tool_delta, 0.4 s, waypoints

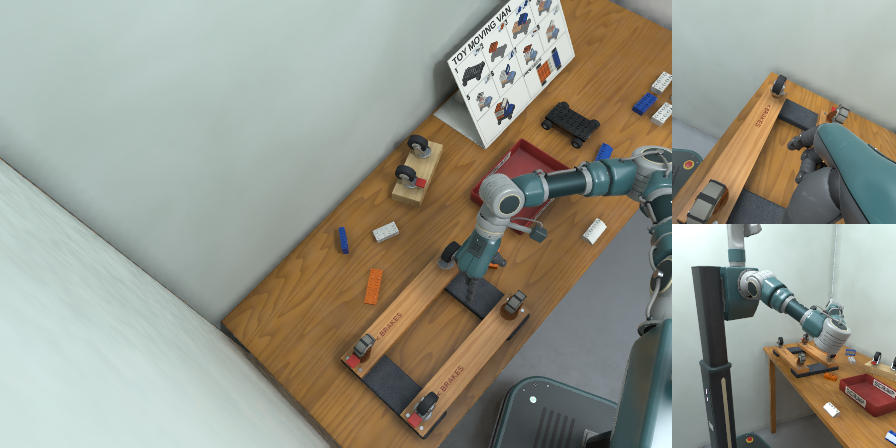R 163 1231 420, 19 97 -16, -71 3 -70, 72, tips 15 -12 123, 15 105 124, 6 43 74, -10 40 66, -22 39 60. Base. Camera 1413, -13 90 42, 99 14 0

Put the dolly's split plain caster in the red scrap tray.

R529474503507516494501t500500500i500500500m500500500r500500500l500500500 B500500500
